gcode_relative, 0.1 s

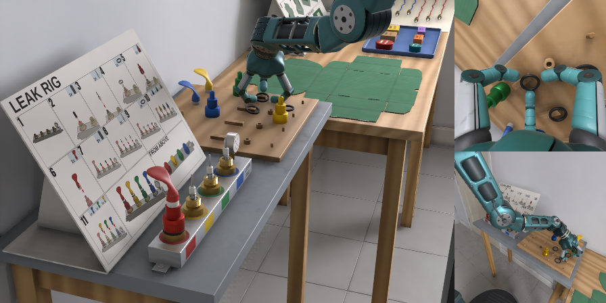R 361 -391 4, 5 -30 -95, -8 95 -30, 40, tips 0 -28 137, 25 14 136, -24 14 136. Base. Camera 262 1167 605, 11 -90 -43, -99 -12 0

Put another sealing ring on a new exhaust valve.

G91 G1 X0.0 Y0.0 Z0.0 A0.0 B0.0 C0.0 S30.0
